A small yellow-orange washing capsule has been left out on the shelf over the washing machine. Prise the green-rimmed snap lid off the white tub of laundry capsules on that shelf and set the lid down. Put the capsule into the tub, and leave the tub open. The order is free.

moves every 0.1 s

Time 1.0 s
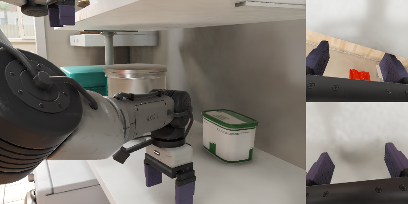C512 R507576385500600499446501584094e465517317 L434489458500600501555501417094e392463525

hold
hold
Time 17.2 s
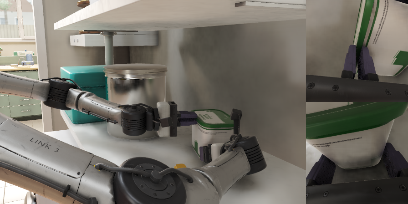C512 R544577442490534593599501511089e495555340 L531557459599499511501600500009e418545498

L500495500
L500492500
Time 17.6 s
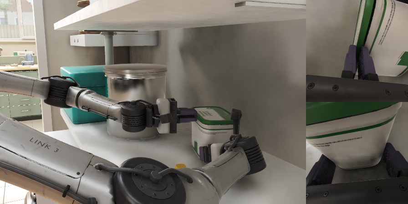C512 R544577442489534593599501511089e495555340 L531554459599499511501600500009e418544499

L503492501
L504494500
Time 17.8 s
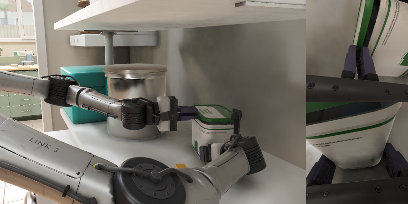C512 R544577442490534594599502510089e495555340 L531553460599499511501600500009e418543499

R500500500 L504496500
hold
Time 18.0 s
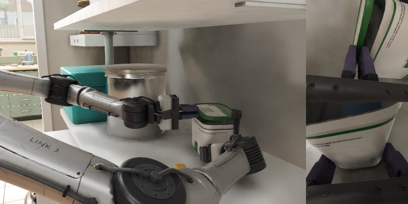C512 R544577442490534593599501511089e495555340 L532552459599499511501600500009e419542498

hold
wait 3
R500499501
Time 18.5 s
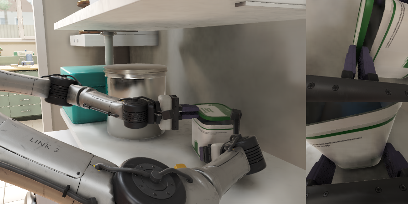C512 R544577442490534593599501511089e495555340 L532552459599499511501600500009e419542498

hold
hold
R500499500500499501514 L497499500
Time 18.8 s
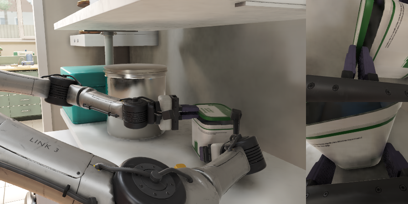C512 R544577442490534593599501511089e495555340 L532552459599499511501600500009e419542498

L492498499
R500499500500500500500 L483497498
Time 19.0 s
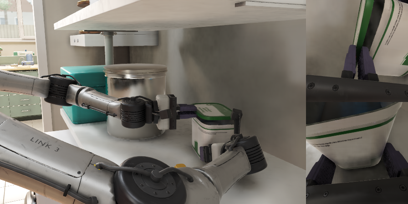C512 R544577442489534593599501511092e495555340 L530551459599499511501600500009e418542499

R500499498 L474497496500500501500e489497515
R501501491 L465498492500499501500e487497517
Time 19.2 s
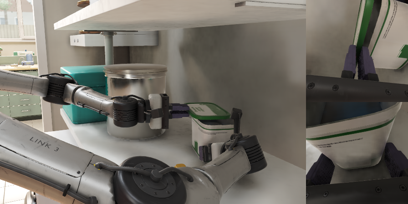C512 R544577441489534593599501511094e495555340 L523551458599500512500600500009e415542503

R502500484 L457498488500498501500
R503493478 L452500485500498502500
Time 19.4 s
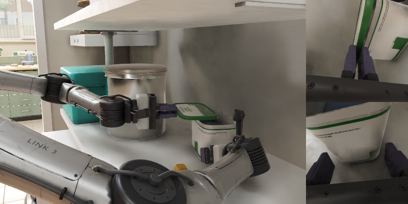C512 R545576437489534593599501511094e495555337 L513550455599501513499600500009e412542506

R502486476 L450502485500498502500e485506513
R495481478497500500500 L451506485499498502500e487508510
